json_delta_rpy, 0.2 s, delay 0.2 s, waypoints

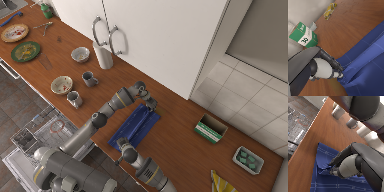R 554 12 52, 3 10 -99, 33 94 11, 0, tips 11 32 105, 20 43 106, 5 44 106, -8 36 47, -18 35 43. L 853 21 52, 0 0 -100, 0 100 0, 0, tips 13 -32 106, 20 -42 105, 7 -41 106, -8 -36 47, -18 -35 43. Camera 430 -287 1125, 39 33 -86, 63 -78 -2

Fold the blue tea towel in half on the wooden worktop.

{"right": {"position": {"x": 0.1, "y": -3.9, "z": -5.2}, "rotation": {"roll": -0.1, "pitch": 0.0, "yaw": 0.0}, "thumb": {"thumb_x": 3.5, "thumb_y": 19.1, "thumb_z": -6.9}, "index": {"index_x": -2.2, "index_y": -8.0, "index_z": -3.2}, "middle": {"middle_x": -0.5, "middle_y": -8.3, "middle_z": -4.2}, "ring": {"ring_x": -0.1, "ring_y": 0.2, "ring_z": -0.1}, "little": {"little_x": 0.5, "little_y": -0.8, "little_z": -0.2}}, "left": {"position": {"x": 0.7, "y": -4.6, "z": -6.7}, "rotation": {"roll": 0.0, "pitch": -0.1, "yaw": 0.0}, "thumb": {"thumb_x": 0.8, "thumb_y": -22.3, "thumb_z": -8.2}, "index": {"index_x": -2.1, "index_y": 7.4, "index_z": -2.8}, "middle": {"middle_x": -2.2, "middle_y": 7.7, "middle_z": -4.1}, "ring": {"ring_x": -0.5, "ring_y": 0.5, "ring_z": 0.4}, "little": {"little_x": 0.6, "little_y": 0.8, "little_z": 0.7}}}
